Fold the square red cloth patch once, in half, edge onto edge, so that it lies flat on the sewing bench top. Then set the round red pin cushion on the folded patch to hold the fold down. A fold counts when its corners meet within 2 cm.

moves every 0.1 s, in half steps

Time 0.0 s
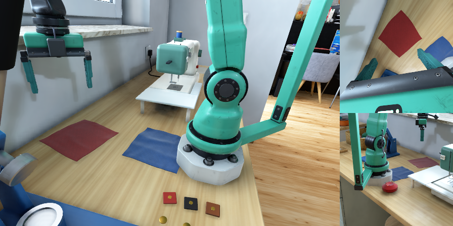C527 R436545364500600500586500551110

R500500500500500500460
R500504502500496500460
R502512502500488500460
R504524506500480500460
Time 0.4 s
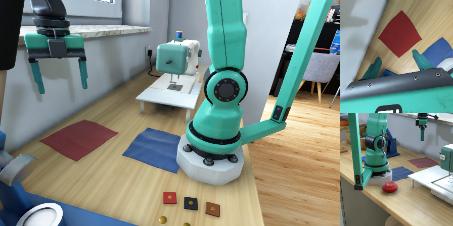C527 R437546364500600500584500554074

R506536508500470500465
R506544510500462500500
R506546510500458500500
R506548510500456500500
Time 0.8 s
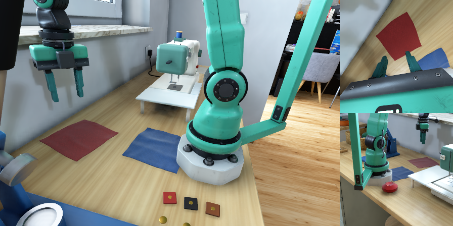C527 R437552366500600500572500570049

R508550512500456500500
R508560512500456500500
R510576514500458500500
R510584514500468500500
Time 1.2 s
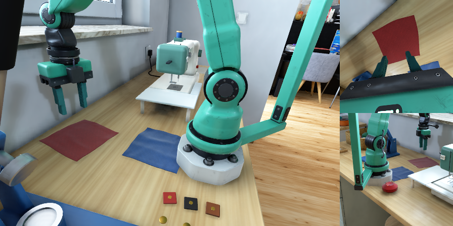C527 R439562368500600500553500585049

R508582514500478500500
R506562510
hold
R502516502
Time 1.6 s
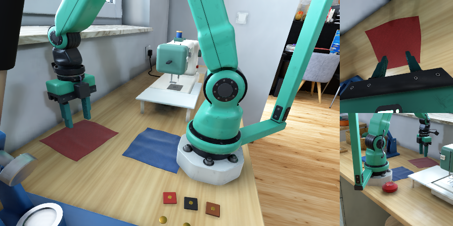C527 R440572369500600500547500588049

hold
hold
hold
R500516500
R500534500
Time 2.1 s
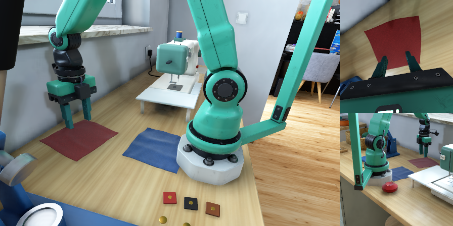C527 R440573369500600500547500588049

R500552502
R500560502
R498556502
R500544500
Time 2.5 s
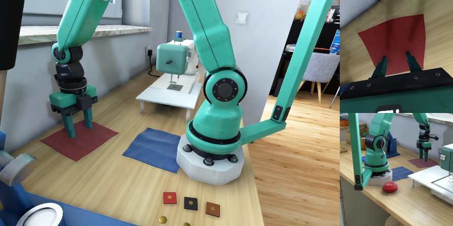C527 R440580370500600500547500588049

R500528500
hold
hold
hold
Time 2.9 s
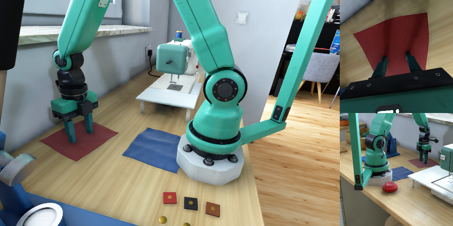C527 R440584370500600500547500588049

R500502500500500500492
hold
hold
R500502500500500500492
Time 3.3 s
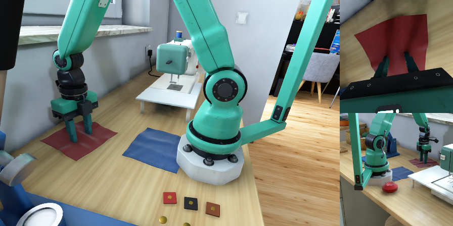C527 R440584370500600500547500588034

hold
R500502500500500500492
hold
R500502500500500500492
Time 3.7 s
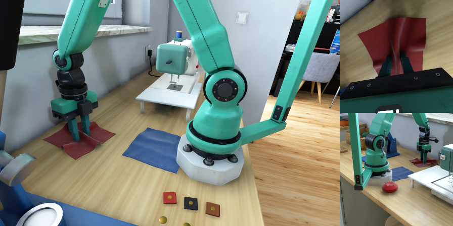C527 R440584370500600500547500588019

hold
R500502500500500500492
hold
R500502500500500500496
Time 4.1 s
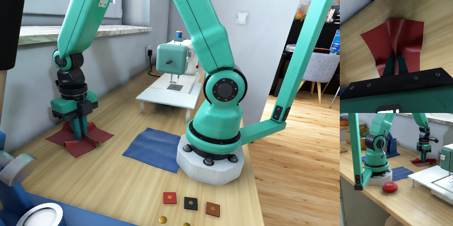C527 R440584370500600500547500588011

hold
R500502500500500500497
hold
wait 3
R502482500
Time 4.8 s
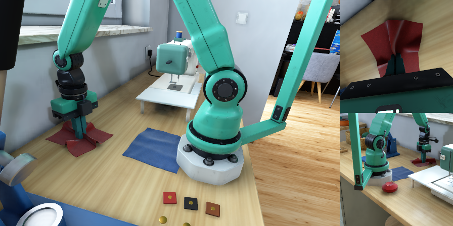C527 R440584370500600500547500588002

R500458500
R498432498
R496416492
R488412476
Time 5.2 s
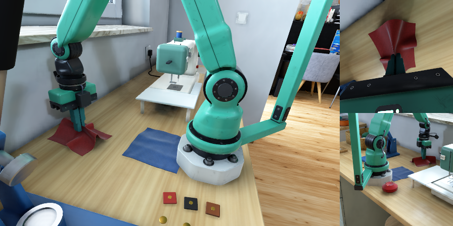C527 R439576369500600500547500588002

R480418460
R473432450
R473448448
R482468462
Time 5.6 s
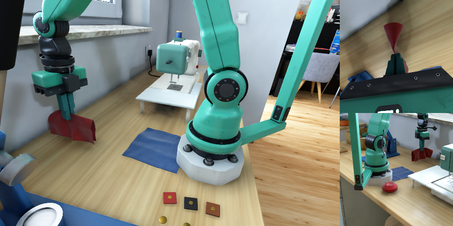C527 R436564363500600500547500588002

hold
hold
hold
hold
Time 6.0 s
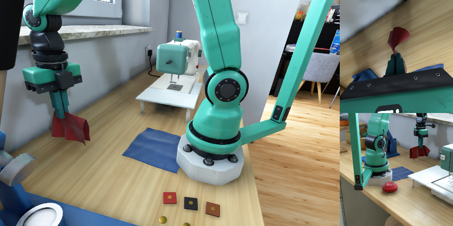C527 R435562360500600500547500588002

hold
hold
hold
hold
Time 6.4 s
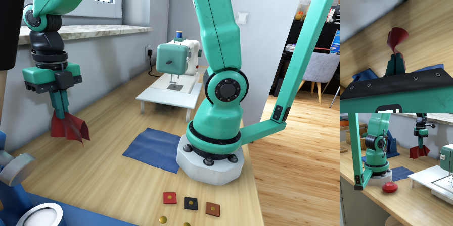C527 R435562360500600500547500588002

hold
hold
hold
hold
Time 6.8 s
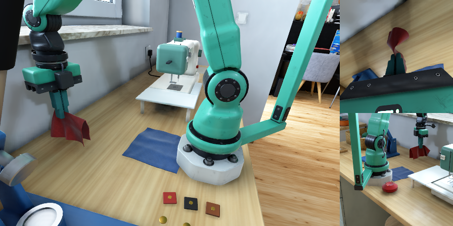C527 R435562360500600500547500588002

hold
hold
hold
hold
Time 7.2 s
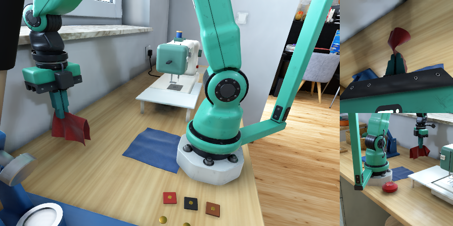C527 R435562360500600500547500588002

hold
hold
R510508518
R520516540
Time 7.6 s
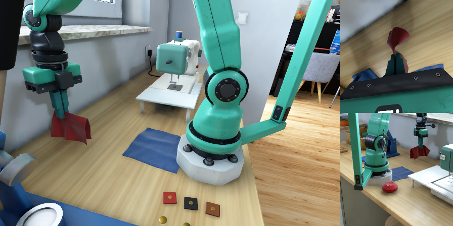C527 R435562360500600500547500588002

R533524562
R539528574
R543532580
R545536582
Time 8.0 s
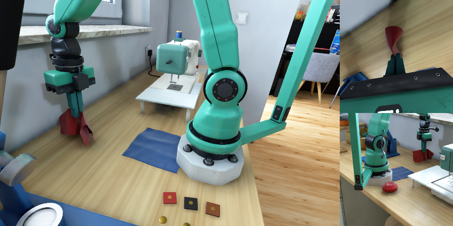C527 R439566369500600500547500588002

R545544582
R543548580
R541554574
R537558568
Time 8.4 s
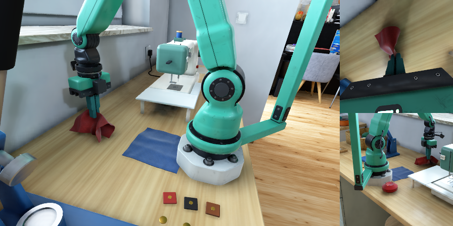C527 R446573382500600500547500588002

R533556560
R527548550
R518530534
hold
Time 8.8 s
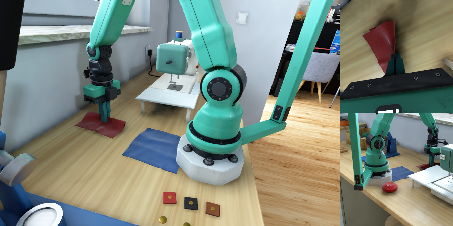C527 R452582392500600500547500588002

hold
hold
hold
R500500500500500500528
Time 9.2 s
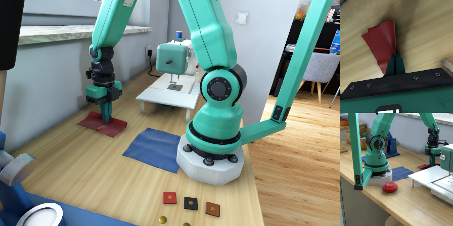C527 R452582393500600500547500588002

hold
hold
hold
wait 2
R500486500500500500540
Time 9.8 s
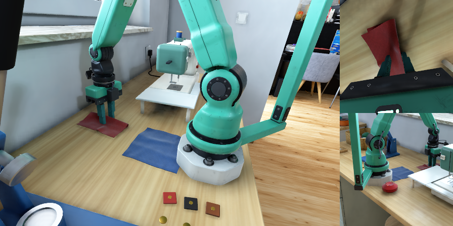C527 R452582393500600500547500588030

R498470496500500500540
R492454486500500500540
R486444474500500500540
R482448466500500500540
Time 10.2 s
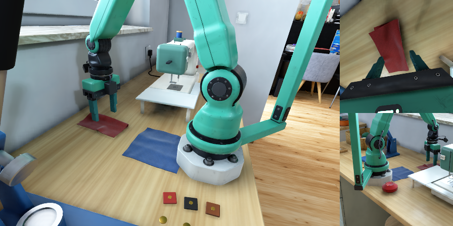C527 R451575391500600500547500588076

R482456466
R488472476
hold
R498494494
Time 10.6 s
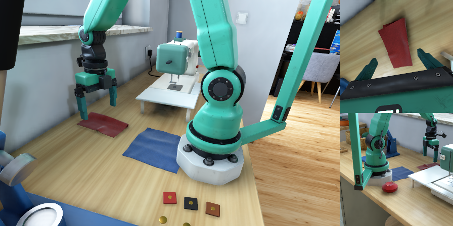C527 R449571387500600500547500588109

hold
hold
hold
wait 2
R490510512
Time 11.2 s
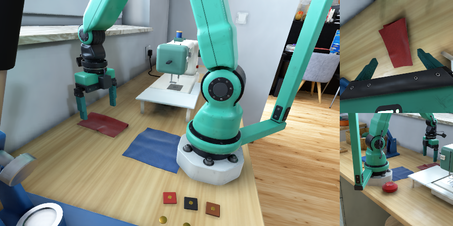C527 R449571387500600500547500588109

R480522526
R468536542
R461544552
R459550554
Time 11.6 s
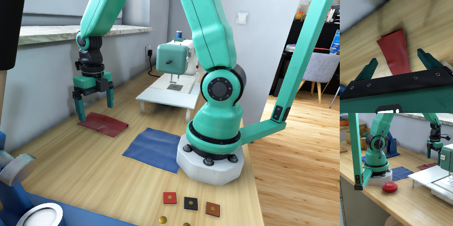C527 R445575392500600500547500588109

R463550550
R474548534
R486540520
R496528506
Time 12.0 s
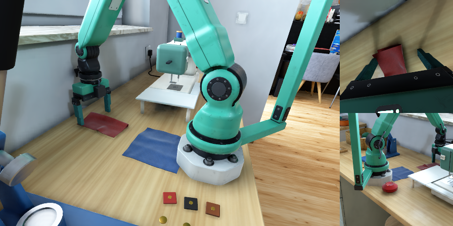C527 R440583399500600500547500588109

R498514502
hold
hold
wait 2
R500502506
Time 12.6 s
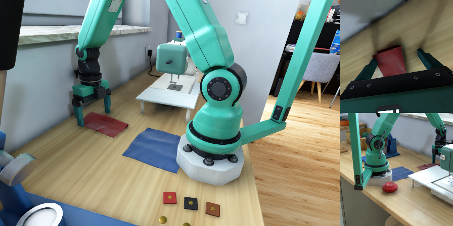C527 R440584399500600500547500588109

R500502510
R500502514
R500502516
hold
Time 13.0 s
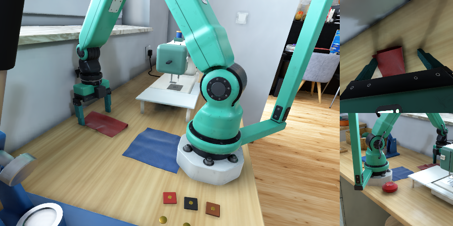C527 R440584401500600500547500588110

hold
R502502502
hold
hold
R502488498
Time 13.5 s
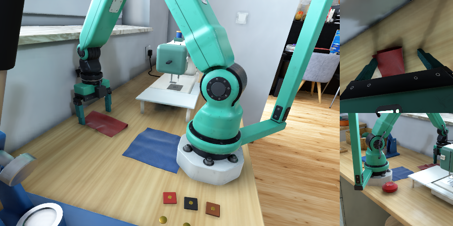C527 R440584401500600500547500588110

R502474494
R500462478
R498460460
R495466452
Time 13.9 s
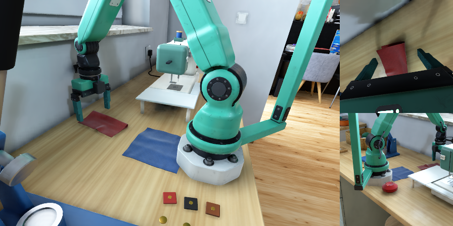C527 R440579398500600500547500588109

R495474452
R496486466
hold
R500498492
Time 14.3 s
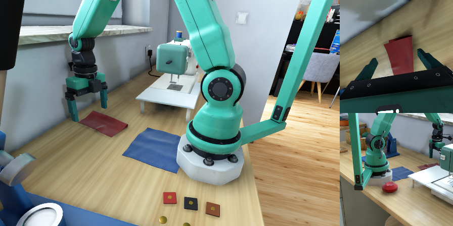C527 R439576393500600500547500588109

hold
hold
hold
R490500494500500500460
R482502488500500500460
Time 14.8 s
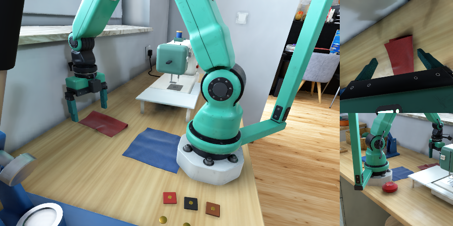C527 R439576392500600500547500588109

R474504484500500500460
R472508482500500500460
R474520484500500500460
R482534488500500500460
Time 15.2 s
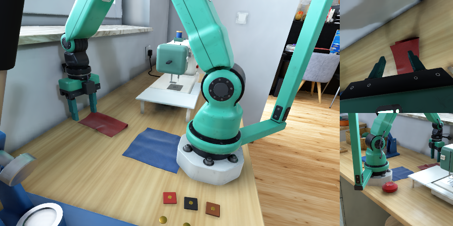C527 R435577390500600500547500588051

R490542492500500500474
R496540498
R498528500
hold
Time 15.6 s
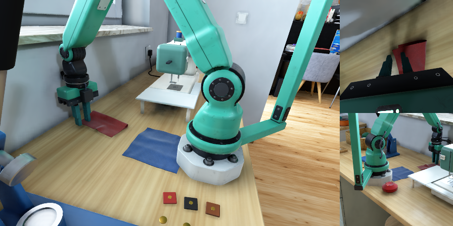C527 R433584389500600500547500588025

R500506500
hold
hold
R500502500500500500492
hold
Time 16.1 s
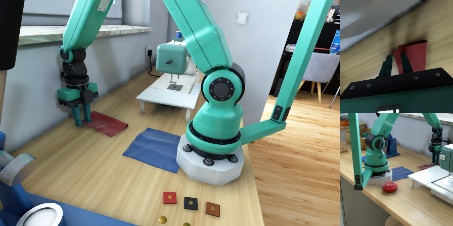C527 R433584389500600500547500588021

hold
R500502500500500500493
hold
R502502500500500500496
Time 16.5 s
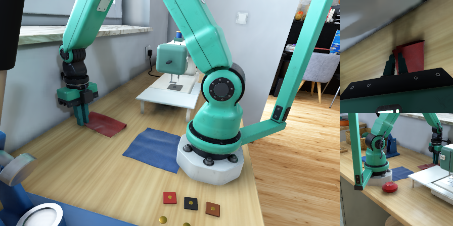C527 R433584389500600500547500588010

hold
R502502500500500500497
hold
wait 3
R502490504
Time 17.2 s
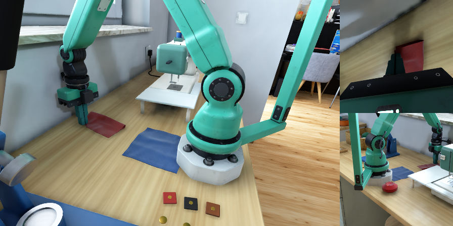C527 R433584389500600500547500588002

R502478508
R504482516
R504494520
R504504516
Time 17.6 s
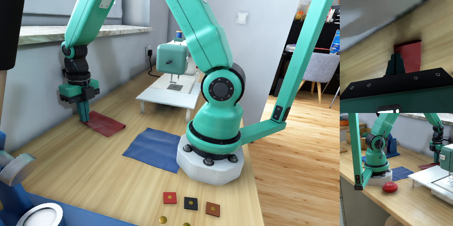C527 R434582391500600500547500588002

R502504510
hold
hold
hold
R500500500500500500520
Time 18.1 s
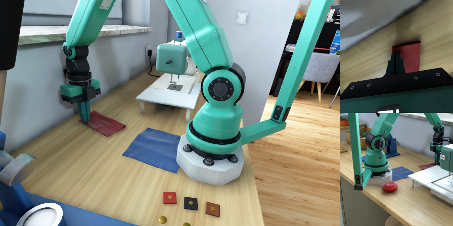C527 R434582392500600500547500588002

hold
hold
hold
hold
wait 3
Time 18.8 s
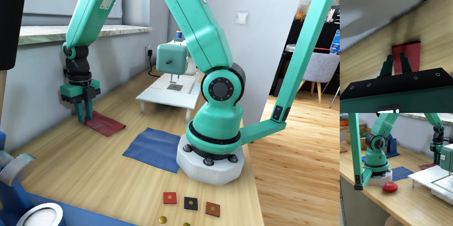C527 R434582392500600500547500588022

R504478500500500500540
R512458496500500500540
R538444488500500500540
R566446477500500500540
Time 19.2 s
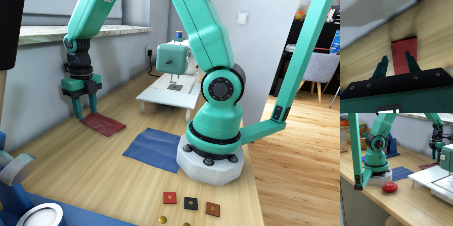C527 R437576391500600500547500588058

R580454473500500500540
R576464473500500500540
R552478481500500498538
R528488490
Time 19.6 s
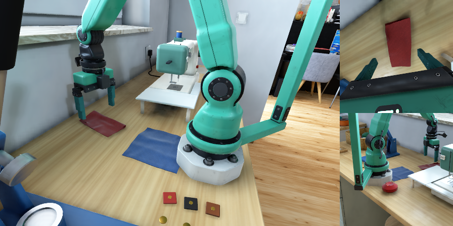C527 R447571387499600500547500588110

R512496496
hold
R502500498500500500500
hold
hold
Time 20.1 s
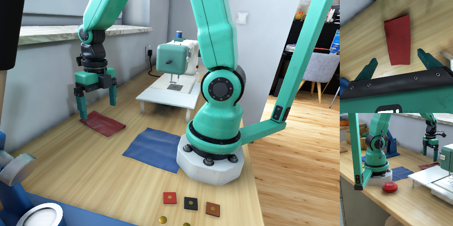C527 R449570387500600500547500588110

hold
R520492502498502498500
R546482503498506494500
R580476511494512488500
R606472519492518482500
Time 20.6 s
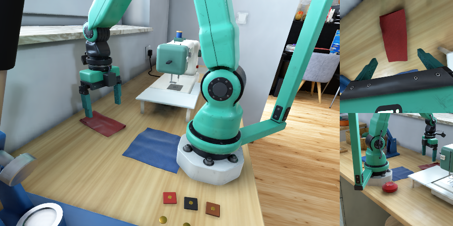C527 R455568387502600499549500587110

R626472521488522478500
R636472519486524476500
R642472512484528476500
R642474508482532478500
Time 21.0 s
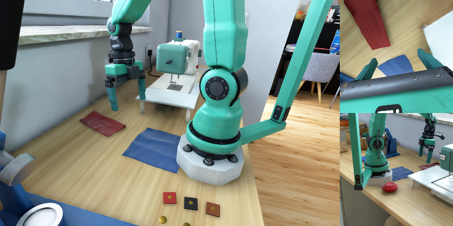C527 R472564391512599492558499581110

R636476507482536480500
R626478507484540484500
R612482513486544488500
R600488517490546490500
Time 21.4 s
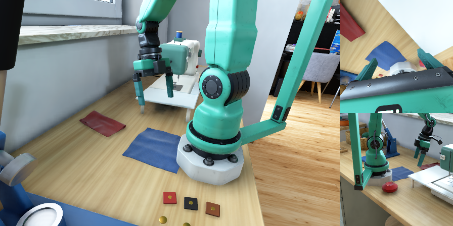C527 R497560394519596479575500566110

R588492523492548494500
R580496529496548496500
R574498531498548498500
R574500531500548498500
